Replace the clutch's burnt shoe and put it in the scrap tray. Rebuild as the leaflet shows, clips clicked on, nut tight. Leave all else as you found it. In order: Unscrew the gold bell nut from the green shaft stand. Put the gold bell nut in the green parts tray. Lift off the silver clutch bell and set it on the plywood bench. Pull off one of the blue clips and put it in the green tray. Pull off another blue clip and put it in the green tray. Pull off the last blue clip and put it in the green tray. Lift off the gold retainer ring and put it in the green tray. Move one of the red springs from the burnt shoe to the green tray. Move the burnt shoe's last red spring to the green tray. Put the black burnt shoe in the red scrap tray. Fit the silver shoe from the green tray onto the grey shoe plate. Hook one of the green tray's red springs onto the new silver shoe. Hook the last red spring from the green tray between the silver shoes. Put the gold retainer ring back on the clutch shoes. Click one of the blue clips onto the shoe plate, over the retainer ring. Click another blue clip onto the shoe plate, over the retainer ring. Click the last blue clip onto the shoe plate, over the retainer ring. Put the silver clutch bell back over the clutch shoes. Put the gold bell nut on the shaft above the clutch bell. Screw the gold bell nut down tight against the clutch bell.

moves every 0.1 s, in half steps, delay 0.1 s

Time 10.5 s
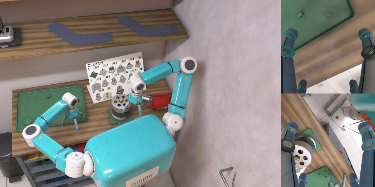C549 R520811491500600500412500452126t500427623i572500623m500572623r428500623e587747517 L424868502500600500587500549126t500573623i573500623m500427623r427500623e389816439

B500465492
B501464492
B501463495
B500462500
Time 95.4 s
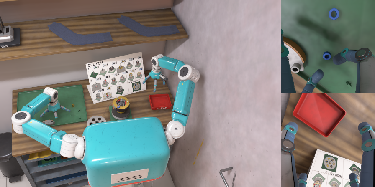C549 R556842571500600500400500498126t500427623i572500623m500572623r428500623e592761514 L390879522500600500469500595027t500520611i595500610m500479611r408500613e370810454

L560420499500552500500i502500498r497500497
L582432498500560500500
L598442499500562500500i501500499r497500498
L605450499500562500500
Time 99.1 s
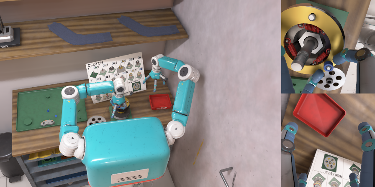C549 R556842571500600500400500498126t500427623i572500623m500572623r428500623e592761514 L496853522500600500594500465026t500520611i596500608m500480611r404500608e428802497

hold
Lt500496500m500504500
Lt500495500m500505500
hold
Lt500496500m500505500
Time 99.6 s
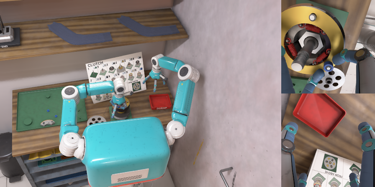C549 R556842571500600500400500498126t500427623i572500623m500572623r428500623e592761514 L496853522500600499594500466022t500517611i596500608m500482611r404500608e428802497

Lt500496500m500505500
Lt500496500m500505500
Lt500501500m500501500
Lt500494495i498500502m500511492r501500501
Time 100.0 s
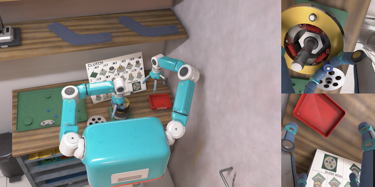C549 R556842571500600500400500498126t500427623i572500623m500572623r428500623e592761514 L496853522500600500594500466013t500513611i596500608m500487611r404500608e428802497

Lt500486488i495500504m500521481r504500503
Lt500481483m500526473r506500505
Lt500482484i495500504m500525475
L499494497t500481484i495500504m500526474r505500504
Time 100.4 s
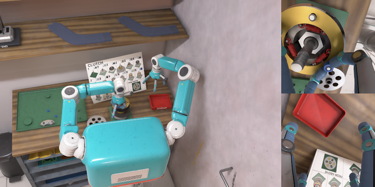C549 R556842571500600500400500498126t500427623i572500623m500572623r428500623e592761514 L496854522500600500594500466011t500512610i593500611m500488610r408500612e428802497

L499492497i495500504r505500504
L499492497i495500504r506500504
L499490497t500482483i495500504m500527472r506500504
L499488497
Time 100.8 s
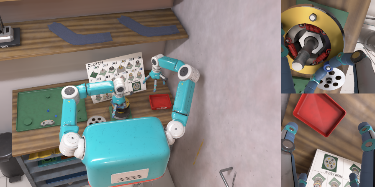C549 R556842571500600500400500498126t500427623i572500623m500572623r428500623e592761514 L496853522500600500594500466011t500512611i591500613m500488611r414500616e428802497

L499486497i495500504r505500503
L500488500i494500504
L500486500i496500502
L501484498
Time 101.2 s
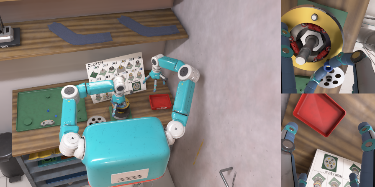C549 R556842571500600500400500498126t500427623i572500623m500572623r428500623e592761514 L496851522500600500594500466011t500512611i585500617m500488611r419500619e428801497

L501480498i498500501r502500501
L501478498i495500502
L499480497
L499486497
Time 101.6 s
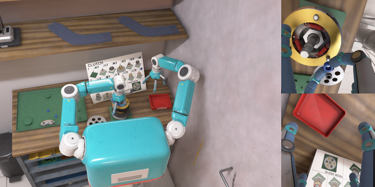C549 R556842571500600500400500498126t500427623i572500623m500572623r428500623e592761514 L496847522500600499594500466011t500512611i580500619m500488611r420500620e428799497

Li496500502r501500501
hold
hold
L493476500t500485487i498500501m500524478r499500499
L482456502502498501500t500488490i498500501m500519484r498500499
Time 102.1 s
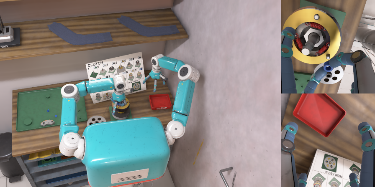C549 R556842571500600500400500498126t500427623i572500623m500572623r428500623e592761514 L496846522500600499594500466011t500512611i576500622m500488611r421500621e428798497

L452452507502488501500t500492493i498500501m500514489r499500499
L424464511500474500500t500495496m500511493
L404480516498462499500t500496497m500508494r499500499
L397496517500456500500t500497498i501500500m500506496r501500500
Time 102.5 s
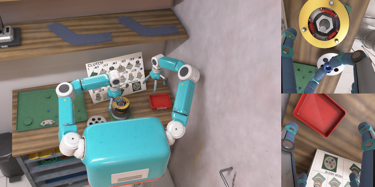C549 R556842571500600500400500498126t500427623i572500623m500572623r428500623e592761514 L486838524500600500597500475011t500512611i574500623m500488611r420500620e420794495

L395508518500454500500t500499499i503500498m500503498
L397518517500452500500i507500497r499500499
L399528516500452500500i508500496r496500498
L399536516499452502500i508500496r495500497
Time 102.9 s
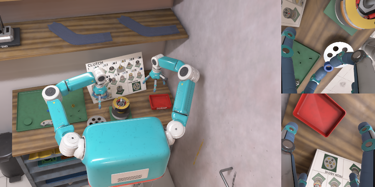C549 R556842571500600500400500498126t500427623i572500623m500572623r428500623e592761514 L463839528501600500600499510012t500513611i576500621m500488611r421500620e403795488

L402540515499452502500i506500496r495500497
L404540516502452501500i505500497m500502499r496500497
L401540517502452501500r496500498
L401538517500454500500i503500498r497500498
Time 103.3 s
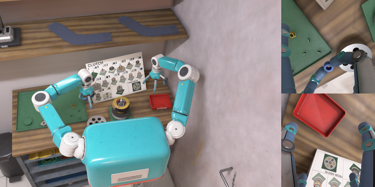C549 R556842571500600500400500498126t500427623i572500623m500572623r428500623e592761514 L442848532500600500589500545012t500513611i585500617m500488611r415500617e391799480

L404540516500454500500
L402540515502452501500i502500498r498500499
L402540515502452501500
L402540515500452500500i502500499
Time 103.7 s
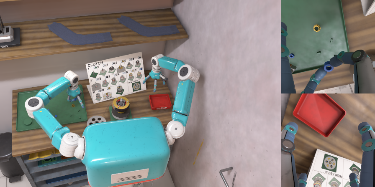C549 R556842571500600500400500498126t500427623i572500623m500572623r428500623e592761514 L420858536500600500568500574013t500513611i587500615m500487611r412500615e383804473

L404542516499452502500t500499499r498500498
L409548515501456503500r497500498
L426562512502466501500
L447576509502478501500r501500500
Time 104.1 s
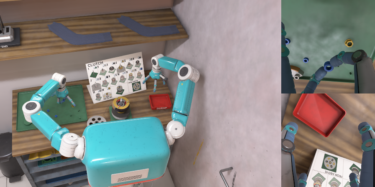C549 R556842571500600500400500498126t500427623i572500623m500572623r428500623e592761514 L399868540500600500538500592013t500514611i590500614m500487611r410500614e381808470

L471574505500490500500i500500499r501500500
L490562501
L498540499502500501500r500500501
L501524498
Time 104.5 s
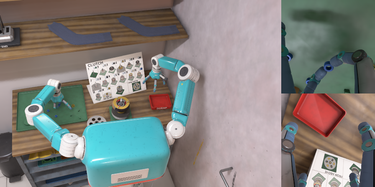C549 R556842571500600500400500498126t500427623i572500623m500572623r428500623e592761514 L391884541500600499528500596013t500514611i589500614m500487611r410500613e382816471

L501514498
L501510498
L501504498i501500500r499500499
hold
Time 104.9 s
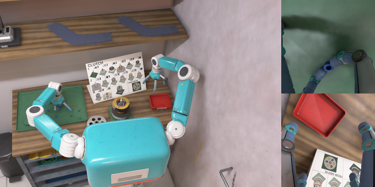C549 R556842571500600500400500498126t500427623i572500623m500572623r428500623e592761514 L391888541500600500528500596013t500514611i590500613m500487611r409500613e383818471

hold
Lt500499500m500501499
L499498497t500499500m500501500r501500501
Lt500502500i499500500m500498500
Lt500503500m500497500
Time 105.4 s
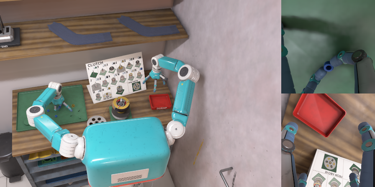C549 R556842571500600500400500498126t500427623i572500623m500572623r428500623e592761514 L391888541500600500528500596013t500514611i591500613m500487611r409500613e383818471

L501490498t500505500m500496500r501500500
L501478498t500505500i502500499m500494500r499500499
L501466498i504500498r496500497
L501456498i504500497r495500496
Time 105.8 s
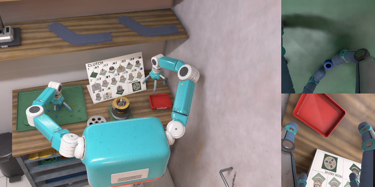C549 R556842571500600500400500498126t500427623i572500623m500572623r428500623e592761514 L391886541500600500528500596022t500519611i590500613m500483611r410500613e383817471

L510438499500504500500i503500497
L524424496500508500500
L549420494500510500500i503500497r498500498
L575426491500512500500i503500497r497500497
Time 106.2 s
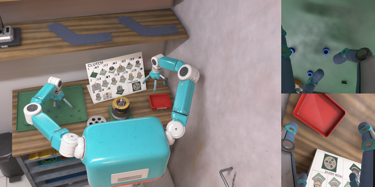C549 R556842571500600500400500498126t500427623i572500623m500572623r428500623e592761514 L394874541500600500531500595027t500520611i592500612m500480611r406500611e381811470

L594436491500514500500
L601448491498516499500
L604452491498516499500i506500495r498500498
L606452490500516500500
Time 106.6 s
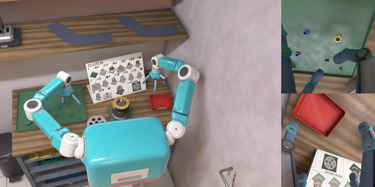C549 R556842571500600500400500498126t500427623i572500623m500572623r428500623e592761514 L412861540500600500541500591027t500520611i592500612m500480611r406500611e383805473

L605452489500516500500i503500497
L605452489500516500500i502500498r498500498
L604452491501514498500
L604452491499514497500i503500497
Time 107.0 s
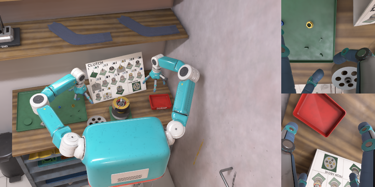C549 R556842571500600500400500498126t500427623i572500623m500572623r428500623e592761514 L435851538500600500552500586027t500520611i594500610m500480611r407500612e391801481

L605452489498516499500r498500498
L605454489500516500500
L606460490500516500500i502500498r498500498
L609468490500516500500r498500498
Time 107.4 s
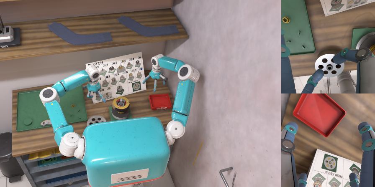C549 R556842571500600500400500498126t500427623i572500623m500572623r428500623e592761514 L458841536500600500561500579027t500520611i594500610m500480611r408500613e403797489

L609480490500514500500
L609492490500514500500
L606496490500514500500
L596496491503514499500
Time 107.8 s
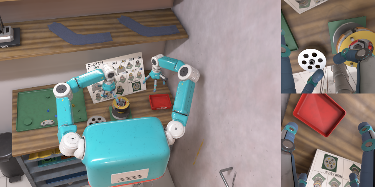C549 R556842571500600500400500498126t500427623i572500623m500572623r428500623e592761514 L482837534500600499570500572027t500520611i594500611m500480611r410500614e422794496

L576498492503510499500i502500498
L552498493500508500500
L527496496
hold
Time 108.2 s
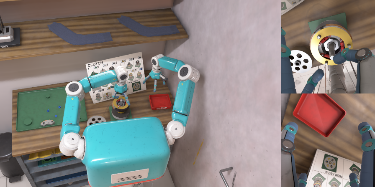C549 R556842571500600500400500498126t500427623i572500623m500572623r428500623e592761514 L499837533500600500575500566027t500520611i593500611m500480611r410500614e436793498

Li502500498
L499498497
hold
Li502500498
